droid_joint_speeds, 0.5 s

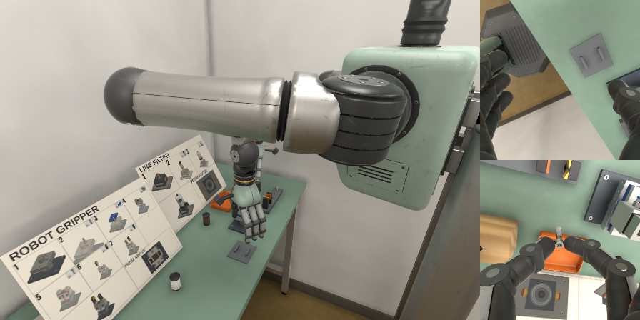R joints 80 33 -96 81 -75 -5 15, 574 -192 170, 0 5 -100, -54 84 5, 8, tips 0 -14 145, 23 93 137, 0 11 146, -23 93 137. L joints 95 30 -115 128 -69 -11 -14, 364 126 204, 0 1 -100, 94 -34 0, 99, tips 0 59 145, 23 -58 147, 0 -58 147, -23 -58 147. Torso joints 942. Base. Camera -39 609 714, 59 -68 -43, -76 -66 0

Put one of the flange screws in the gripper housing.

[0.23, -0.86, -0.63, -0.69, 0.12, 0.73, 0.79, 1.00, 0.000, 0.000, 0.000, 0.000, 0.000, 0.000, 0.000, 0.000, 0.000, 0.000, 0.000, 0.000, 0.01, 0.00, 0.01, 0.01, -0.01, 0.01, 0.01, 0.21, 0.000, 0.000, 0.000, 0.000, 0.000, 0.000, 0.000, 0.000, 0.000, 0.000, 0.000, 0.000, -0.006, 0.000, 0.000, 0.000]
